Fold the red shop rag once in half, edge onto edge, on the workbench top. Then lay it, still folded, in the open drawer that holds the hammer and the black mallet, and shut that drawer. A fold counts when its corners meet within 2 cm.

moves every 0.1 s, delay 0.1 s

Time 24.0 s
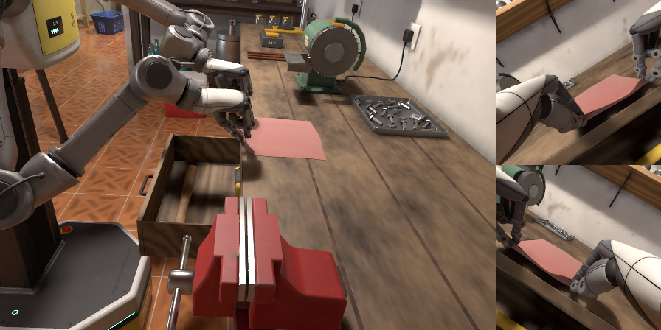C530 R501587433534592519592464512000t517543635i518559636m507548567r489547560e401598377 L501587473534592482407536508000t517457635i517442636m507451568r489454560e456558573

R516483502498500519500t502520492 L516482503499500518500t502480492
R509488501499500512500t502520492 L509488502499500512500t502480492
Rt502520492 L502495501t502480493
Rt502520492 Lt502480493
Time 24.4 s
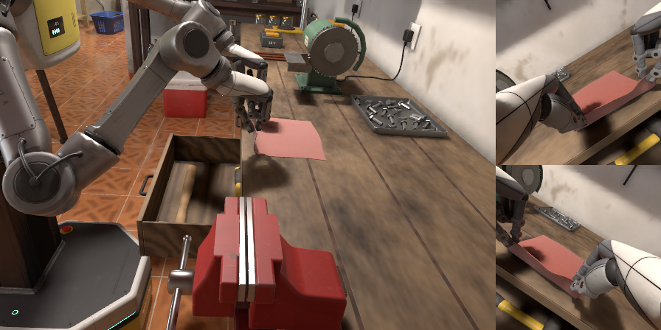C530 R505583433516597518598481512000t517542635i518558636m507548567r489547560e415590376 L505583473516597482402518508000t517457635i518442636m507451568r489454560e459551572

R499498501t502520492 Lt502480493
R500499501t502521493 Lt502480492
Rt502521493 Lt502480492
Rt502521493 Lt502480492
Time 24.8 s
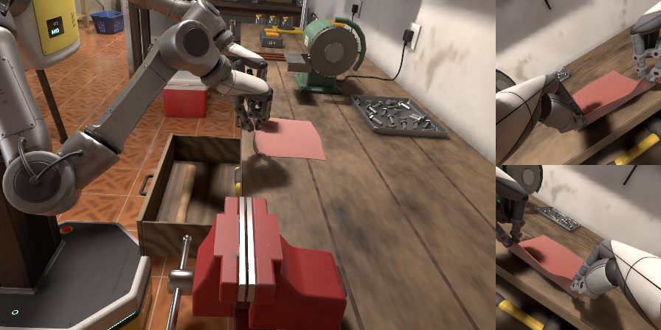C530 R505583433516597518598481512000t517543635i518558636m507548567r489547560e416590376 L505583473517597482402518508000t517457635i518442636m507451568r489454560e459551572

Rt502520492 Lt502480493
Rt502520492 Lt502480493
Rt502520492 Lt502480493
Rt502520492 L499499501t502480492
Rt502520492 Lt502480492
Rt502520492 Lt502480492
Rt502521493 Lt502480493
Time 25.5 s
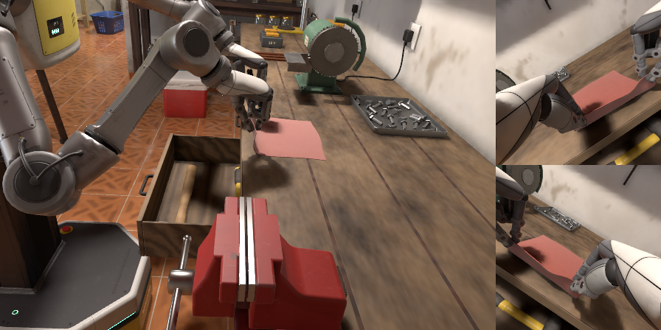C530 R505583433517597518597481512000t517542635i518558636m507548567r489547560e416590376 L505583473517597482402518508000t517457635i518442636m507451568r489454560e459551572

Rt502521493 Lt502480493
Rt502521493 Lt502480493
Rt502520492 Lt502480492
Rt502520492 Lt502480492
Rt502520492 Lt502480492
Rt502520492 Lt502480493
Rt502520492 Lt502480493
Rt502520492 Lt502479493
Rt502521493 Lt502480492
Rt502521493 Lt502480492
Rt502521493 Lt502480492
Rt502520492 Lt502480493
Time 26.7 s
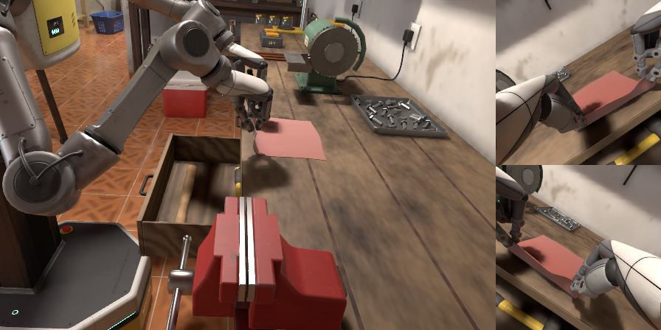C530 R505583433517597518597481512000t517543635i518558636m507548567r489547560e416590376 L505583473517597482402518508000t517457635i518442636m507451568r489454560e459551572

Rt502520492 Lt502480493
Rt502520492 Lt502480493
Rt502520492 Lt502480492
Rt502520492 Lt502480492
Rt502520492 Lt502480492
Rt502521493 Lt502479493
Rt502521493 Lt502479493
Rt502521493 Lt502479493
Rt502520492 Lt502480492
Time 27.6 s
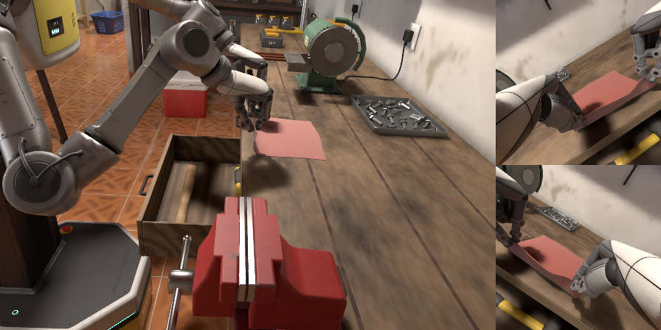C530 R505583433517597518597481512000t517542635i518558636m507548567r489547560e416590376 L505583473517597482402518508000t517457635i518442636m507451568r489454560e459551572

Rt502520492 Lt502480492
Rt502520492 Lt502480492
Rt502520492 Lt502479492
Rt502520492 Lt502479492
Rt502520492 Lt502479492
Rt502521493 Lt502479492
Rt502521493 Lt502479492
Rt502521493 Lt502479492
Rt502520492 Lt502479492
Rt502520492 Lt502479492
Rt502520492 Lt502479492
Rt502520492 Lt502479492
R505496501499500504500t502520492 L505496501500500504500t502479492
R516491502499500511500t502520492 L516491502500500511500t502479492e508481496
R527487503499500516500t502521493 L527487502499500516500t502479492e512473493
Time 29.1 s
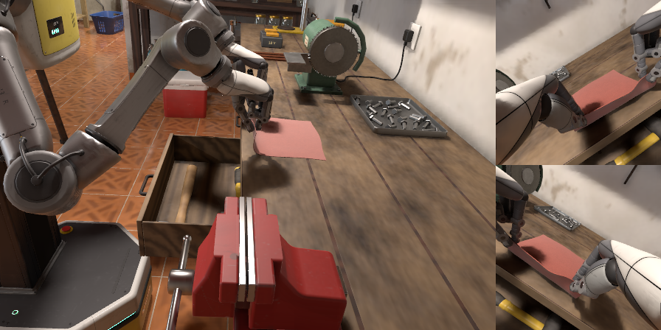C530 R506582433512598518598486512000t517542635i518558636m507548567r489547560e422586377 L507582473512598482401514508000t517457635i518442636m507451568r489454560e461548571

R534487503499500517500t502521493 L534487503499500517500t502479492e512474490
R535490503499500516500t502521493 L535490503499500516500t502480492e511478486
R535494503499500514500t502520492 L535494503498500514500t502480492e510482482
R533500503499500513500t502520492 L533500504498500513500t502480492
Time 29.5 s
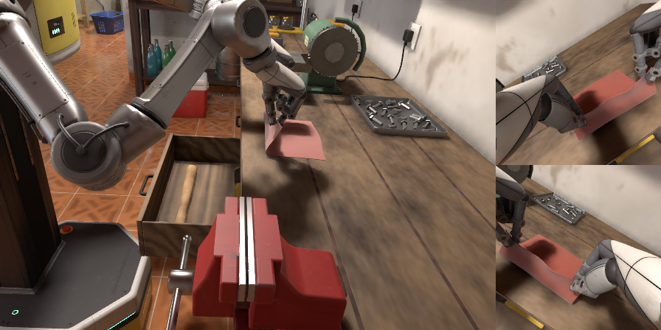C530 R520578433487598518599511512000t517543635i518558636m507548567r489547560e441573382 L521579473487598482401489508000t517457635i518442636m507451568r489454560e465538565

R531506504499500512500t502520492 L531506504499500512500t502479493
R527512503499500510500t502520492 L528511503500500510500t502479493
R523515502499500508500t502521492 L524514503500499508500t502479493
R519517502499500507500t502521492 L519516503499499507500t502480492
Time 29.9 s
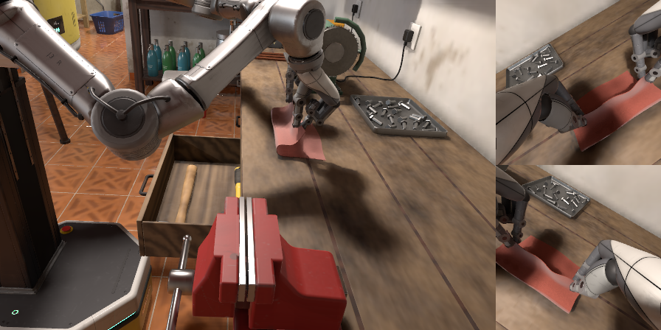C530 R532580434471594518595528513000t517542635i518558636m507548567r489547560e450565388 L532581474471594482404472509000t517457635i518442636m507451568r489454560e468535557

R515518503499501506500t502521492 L515517503499500506500t502480492
R512518502499501505500t502521492 L512519503500500505500t502480492
R511519502499500504500t502521492 L512519502500500505500t502479492
R509515502499500503500t502521492 L509514501500500504500t502479492
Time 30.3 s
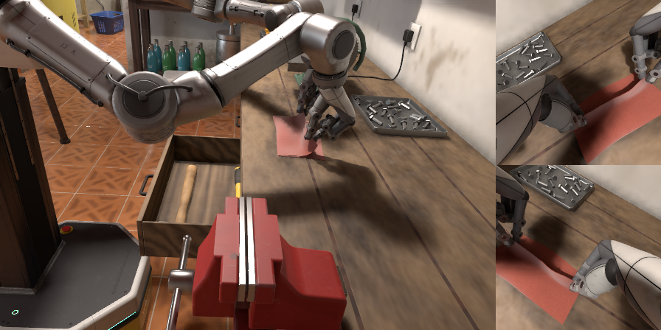C530 R539589434459590518591539512000t517542635i518558636m507548567r489547560e457559397 L540590474460590481408461509000t517457635i518442636m507451568r489454560e468535544

Rt502521492 L503506501t502479492
R499500501t502521492 Lt502479492
Rt502521492 Lt502479492
Rt502521492 Lt502479492
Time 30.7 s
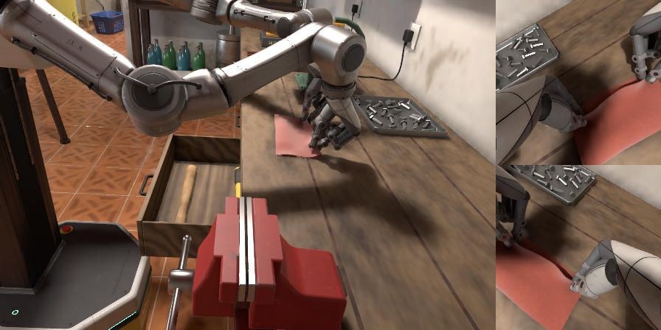C530 R541592434457589517590541512000t517542635i518558636m507548567r489547560e458559398 L542593474457589481410458509000t517457635i518442636m507451568r489454560e468535541

Rt502521492 Lt502479492
Rt502520493 L500500501t502479492
R503500501t502515495i503484494m500499503r500499502 L505500501t502479492
R506500501t501508497i501492497m500499506r500499506 L509500502t502480493i504521492
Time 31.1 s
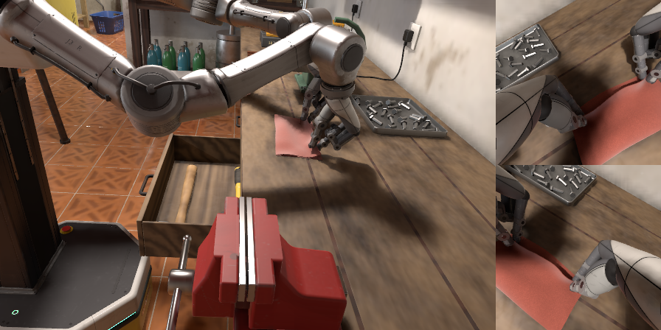C530 R541592434457589517590541512000t517542635i518558636m507548567r489547560e458559398 L542593474458589481409458508000t517457635i518442636m507451568r489454560e468536541

R504500501t500498499i499502499m500499511r500497509 L507500502t502486495i503515495m500501503r500501502
R501500501t499494499i498506499m500500510r500497508 Lt500497498i501503498m500502508r500501506
Rt499492500i499509499m500500506r500499505 Lt499504499i499492500m500501507r501504508
Ri499507500r500500502 Lt500505499i498489500m500501508r501503508
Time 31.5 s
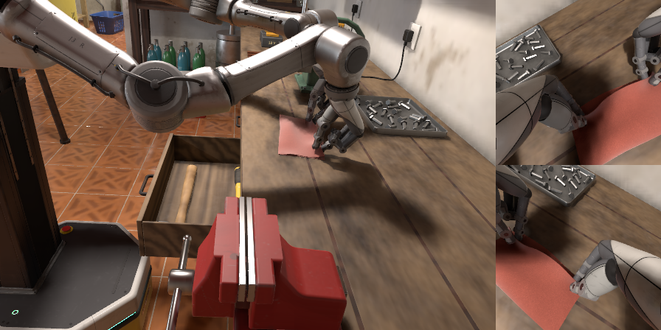C530 R544593434457589517590541512000t517540634i517560635m507547578r489543569e459557400 L546593474457589481410458509000t517458635i518443636m507452571r489455563e468534536

Rt500498500i500503500 Lt499505500i498492499m500500506r500501505
Lt500502500i500498499m500500503
Ri500499500 L498499501i500502499m500500501
R499498501t499498500i499502500 Lt500502500i500499500
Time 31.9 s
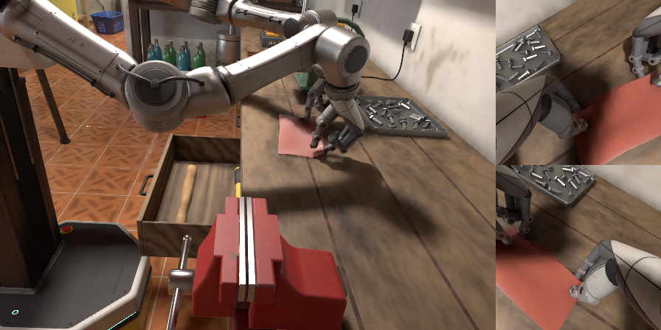C530 R544593434457589517590541512005t516535634i517566635m507547580r489543571e459557400 L546593474458589481409459508002t516463634i517435635m507453580r489457571e468534536

R501495501t499495500i499504500 Lt499505500i499496500
R502489501t500498500i500502500 L499497501t500503500i500497500
R503481500499499498500t500496500i500504500 L503488501t499504500i499495500
R502475497498498496500t500498500i500502500 L505480501500500499500t500502500i500497500
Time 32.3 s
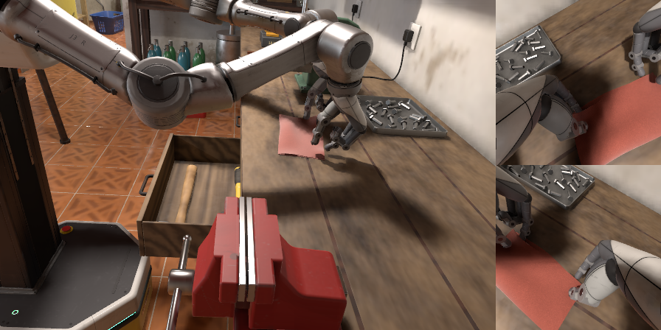C530 R545589434458589516591540512010t515532634i517569635m507547580r489543571e460555400 L547592474458589481409458509008t516467634i517432635m507453580r489457571e469533535

R495470492496495491500t499495500i499506500 L501479499502505496500t499505500i499495500
R486468489494492487500t500498500i500502500 L497482498504510493500t500502500i500498500
R481468486493491485500t499496500i499505500 L494484498505513491500t499505500i499495500
R480469485494491486500t500498500i500502500 L492485498505515490500t500502500i500498500e501495513
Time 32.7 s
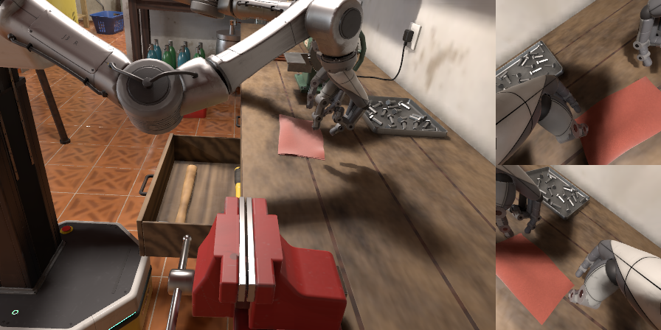C530 R541576429474596505595525519016t515528634i516573635m507547580r489543571e456556390 L547584473464593491408466518014t515471634i516428635m507453580r489457571e469530537

R478470483495492488500t499495500i500505500 L492487497505515490500t499505500i500495500e500494513
R474471480496492490500t500498500i500501500 L492488496505515490500t500502500i500498500
R468470475498493493500t500496500i500504500e483498467 L490489494505515490500t499504500i499495500
R463470472501495497500t500498500i500502500 L489491494504516491500t500502500i500498500
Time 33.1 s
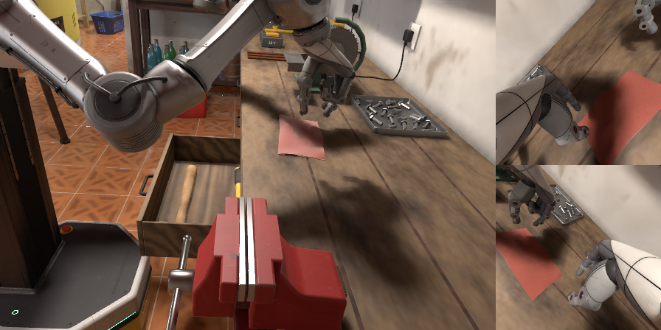C530 R531564420490599496595511528022t514524634i516577635m507547580r489543571e448557377 L545579472479598505410479537020t514475634i516424635m507453580r489457571e470527544

R460470471502495498500t499495500i500505500 L490493495501517494500t499505500i500495500
R460471471501495498500t500498500i500502500e476486459 L492495496498518497500t500502500i500498500
R461472471501495499500t499496500i499504500e471474451 L493497496497518498500t500504500i500496500
R461472470502495499500t500499500i500501500e468473454 L492497495497518498500t500502500i500499500
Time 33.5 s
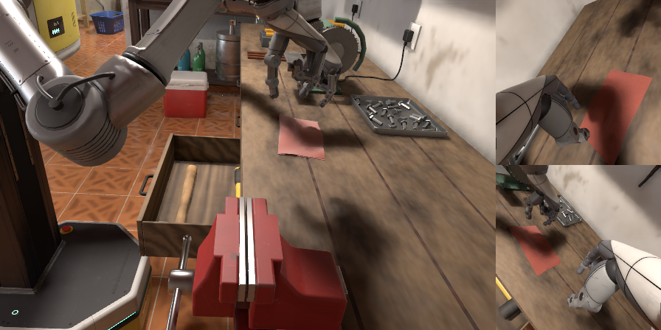C530 R514552408495600497593506535028t514520634i516582635m507547580r489543571e436552359 L542578470488599508422486560026t514479634i516419635m507453580r489457571e470528549

R460472470502495498500t499496500i500504500e467482463 L492497494497518498500t499505500i500496500
R460472471502495498500t500499500i500501500 L491498494497518498500t500502500i500498500
R461471471502496499500t499496500i500504500 L491499495496519498500t499504500i500496500
R463473472501496499500t499493500i500507500e469484475 L491500495497519499500t500501500i500499500
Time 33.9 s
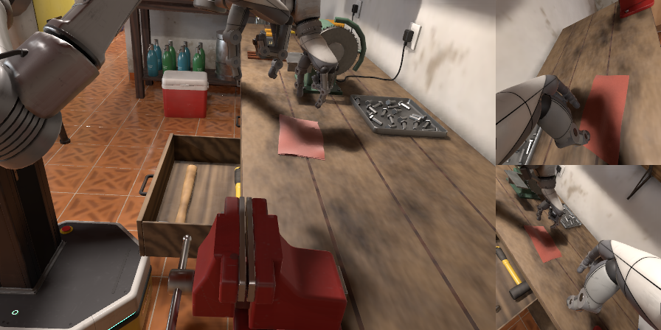C530 R499541397499600499591501541032t513517634i516584635m507547580r489543571e424546348 L539577467493600507438490578031t513482634i516416635m507453580r489457571e469529550

R476482483501497499500t498490500i500510500e478487483 L492499494497518499500t499504500i500496500
Rt498490500i500510500 L491499493497518498500t500501500i500499500
R499499500t498490500i500510500 L492499494497518498500t499504500i500496500
Rt499493500i500507500 L492500494497519499500t500501500i500499500
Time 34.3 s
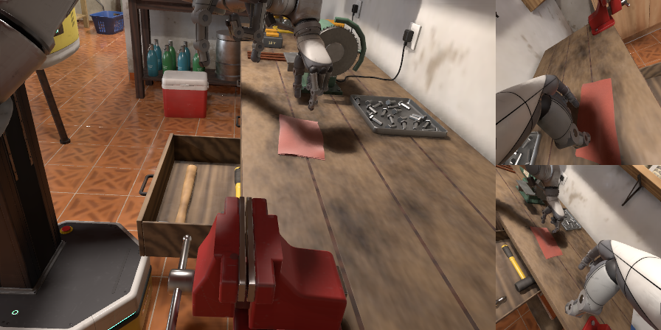C530 R491536391501600500590499544052t511504634i516598635m507547580r489543571e414542341 L536577463498600504466496594036t513486634i516413635m507453580r489457571e469530549

L491499493497519499500t499504500i500496500
L491498494497517498500t499507500i500493500
L494498496498510499500t499510500i500490500
L497499500t498511499i500489500
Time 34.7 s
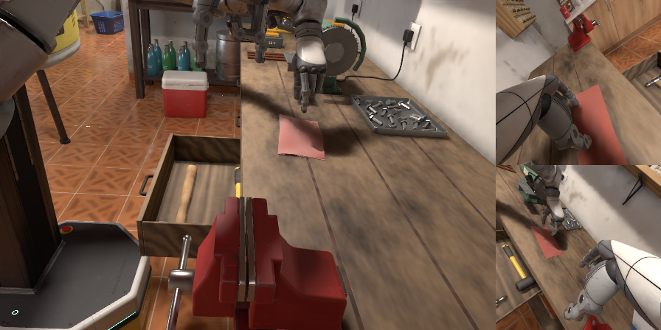C530 R491536391501600500590499544057t510501634i516601635m507547580r489543571e414542341 L533577460500600500488500599045t512491634i516407635m507453580r489457571e469531547

L498499501500501500500t498510499i500490500
Lt499507500i500493500
hold
hold
L501509496500507500500t500501500i500499500
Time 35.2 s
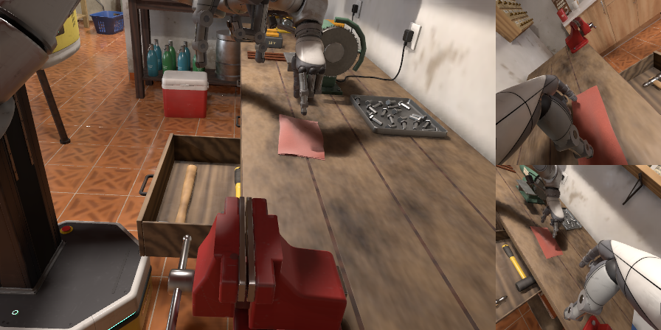C530 R491536391501600500590500544057t510501634i516601635m507547580r489543571e414542341 L533577460500600500489500599064t510504634i516394635m507453580r489457571e469531546

L504520491499514500500t500502500
R499499500 L504525489499516500500i500498500
L503525491500515499500
L500521495500509499500
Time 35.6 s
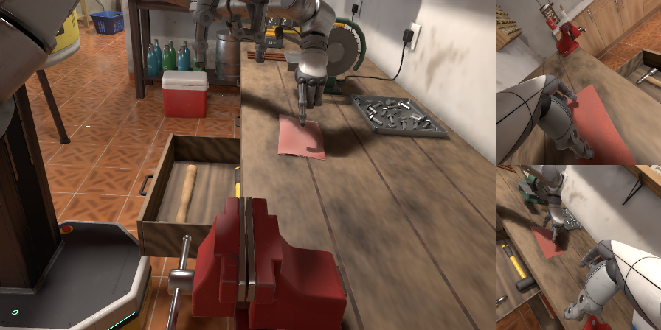C530 R491536391500600500590500544057t510501634i516601635m507547580r489543571e414542341 L534585457499600499506501600067t509506634i516392635m507453580r489457571e469532534

L497517499
L497515502
L497514502
L497508501
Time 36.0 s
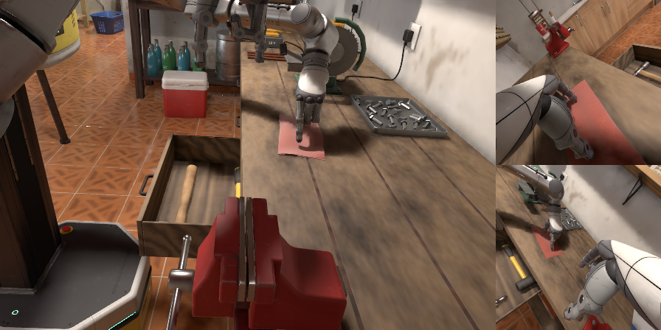C530 R491535391501600500590500544057t510501634i516601635m507547580r489543571e414541341 L535594455500600499514501599067t509506634i516391635m507453580r489457571e467535525

L497502500500499500500
L497502502500493500500
L496501502500487500500e501510527
L495501503499484500500e500510532
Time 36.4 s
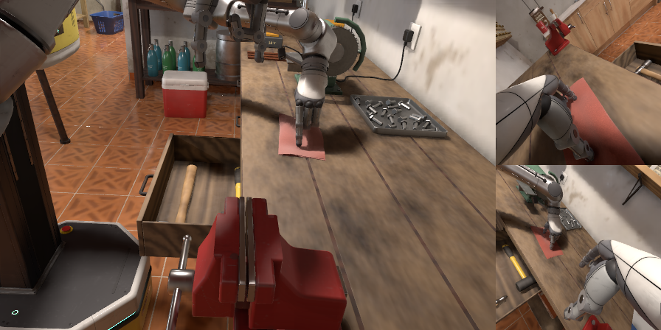C530 R491536391501600500590499544057t510501634i516601635m507547580r489543571e414542341 L534595455500600500507500600068t509507634i517391635m507453580r489457571e467537531

L495502503499483500500
L495502502499483500500
L495502501500483500500
L495501501500483500500i499501500
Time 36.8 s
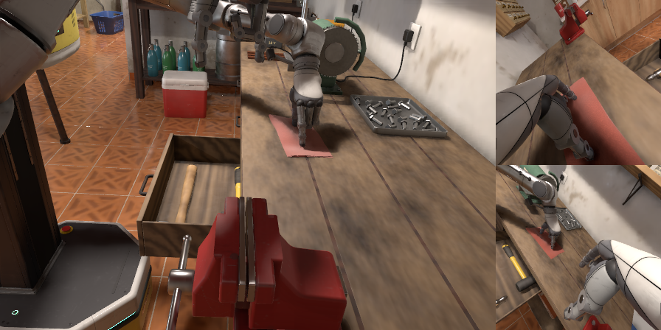C530 R491535391501600500590499544057t510501634i516601635m507547580r489543571e414542341 L533595455501600499483501599068t509506634i517391635m507453580r489457571e467540542

L495501502499484500500
L495502502499484500500
L496501502499483500500
L495501501499483500500e498505507
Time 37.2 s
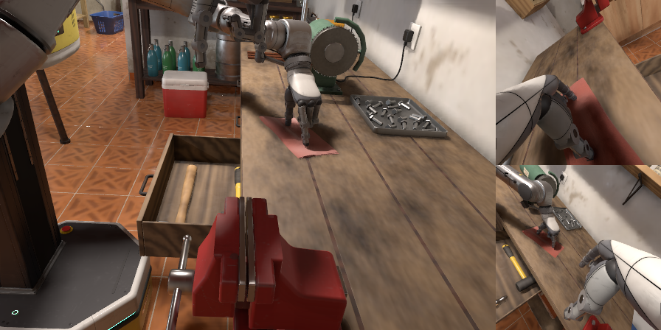C530 R491535391501600500590500544057t510501634i516601635m507547580r489543571e414542341 L532595456501600500460501592068t509506634i516392635m507453580r489457571e467543548

L495502501499483500500
L495502501499483500500
L495501501500483500500i500501500
L495501501500484500500
